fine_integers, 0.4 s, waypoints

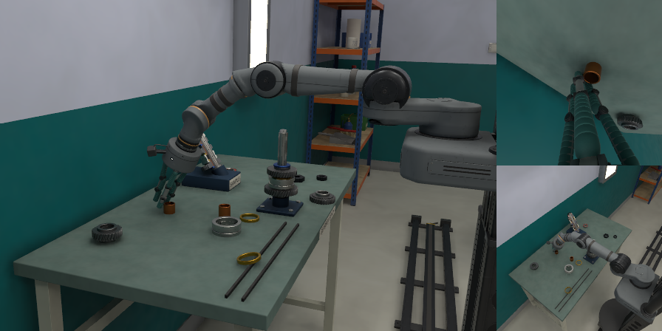R 835 34 33, 45 -5 -89, -89 9 -45, 21. Base. Camera 116 1285 516, 32 -91 -25, -94 -34 2
83508,3374,3303,-18726,20674,-4902,2085,0,0,0

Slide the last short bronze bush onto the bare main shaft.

77876,3889,3049,-19504,21562,-3387,2088,3,-2,0
